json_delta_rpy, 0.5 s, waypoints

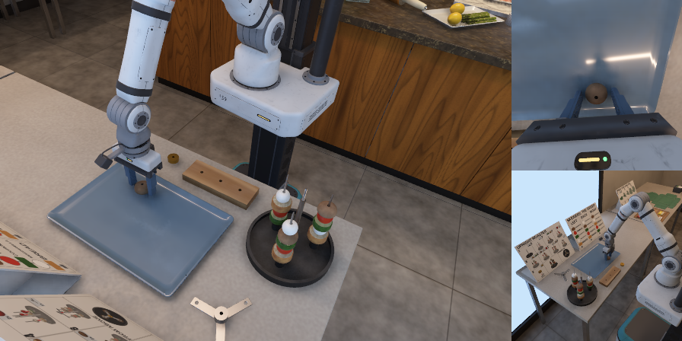R 549 -4 22, 0 0 -100, 11 -99 0, 54. Base. Camera 931 534 708, -63 -35 -70, -57 82 10

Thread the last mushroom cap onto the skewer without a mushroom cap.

{"arm": {"position": {"x": 0.4, "y": 0.8, "z": -0.6}, "rotation": {"roll": -0.1, "pitch": 0.1, "yaw": 0.0}, "grip": 0.38}, "base": {"forward": 0.2, "left": 0.0, "turn_left": 0.0}}
